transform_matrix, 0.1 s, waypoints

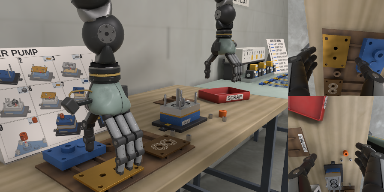R 414 -234 143, 0 0 -100, -100 1 0, 103, tips 0 -61 145, 23 59 147, 0 59 147, -23 59 147. L 347 419 63, 0 0 -100, 100 -1 0, 103, tips 0 61 145, 23 -59 147, 0 -60 147, -23 -60 147. Base. Camera -32 737 287, 65 -73 -21, -75 -66 -1
right matrix: -0.011 -1.000 0.000 0.414 -1.000 0.011 0.003 -0.234 -0.003 0.000 -1.000 0.143; gripper: 0.103; thumb: 0.000 -0.061 0.145; index: 0.023 0.059 0.147; middle: 0.000 0.059 0.147; ring: -0.023 0.059 0.147
left matrix: 0.011 1.000 -0.001 0.347 1.000 -0.011 -0.001 0.419 -0.001 -0.001 -1.000 0.063; gripper: 0.103; thumb: 0.000 0.061 0.145; index: 0.023 -0.059 0.147; middle: 0.000 -0.060 0.147; ring: -0.023 -0.060 0.147
base: 0.000 0.000 0.000

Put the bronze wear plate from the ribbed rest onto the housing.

right matrix: -0.001 -1.000 -0.001 0.414 -1.000 0.001 0.004 -0.235 -0.004 0.001 -1.000 0.143; gripper: 0.104; thumb: 0.000 -0.062 0.145
left matrix: 0.005 1.000 0.000 0.345 1.000 -0.005 -0.001 0.418 -0.001 0.000 -1.000 0.037; thumb: 0.000 0.062 0.145; index: 0.023 -0.060 0.147
